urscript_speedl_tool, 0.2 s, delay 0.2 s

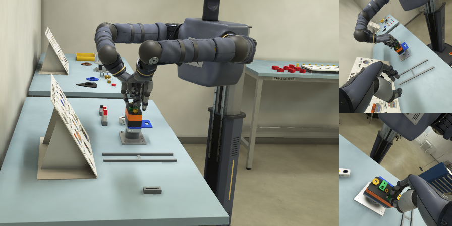R -118 480 1848, 0 100 0, 98 0 21, 9, tips 15 34 124, 24 56 125, 6 60 125, -10 40 63, -21 39 56. L -59 403 1537, 0 100 0, 30 0 -96, 26, tips 14 -26 124, 24 -67 125, 6 -67 125, -10 -40 66, -22 -39 60. Base. Camera 1490, 2 27 96, 100 -8 0

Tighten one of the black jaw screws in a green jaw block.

speedl(in_tool([0.003, -0.004, -0.004, 0.03, -0.02, 1.88]), a=5) # right
rq_move(255) # right
set_thumb([0.001, 0.004, -0.005]) # right
set_index([-0.004, -0.007, -0.001]) # right
set_middle([-0.004, -0.006, -0.002]) # right
set_ring([0.000, 0.000, -0.008]) # right
set_little([-0.004, -0.001, -0.005]) # right
speedl(in_tool([0.000, 0.000, 0.000, 0.00, 0.00, 0.00]), a=5) # left
rq_move(185) # left
set_thumb([0.000, 0.000, 0.000]) # left
set_index([0.000, 0.000, 0.000]) # left
set_middle([0.000, 0.000, 0.000]) # left
set_ring([0.000, 0.000, 0.000]) # left
set_little([0.000, 0.000, 0.000]) # left
set_base([0.000, 0.000, 0.00])
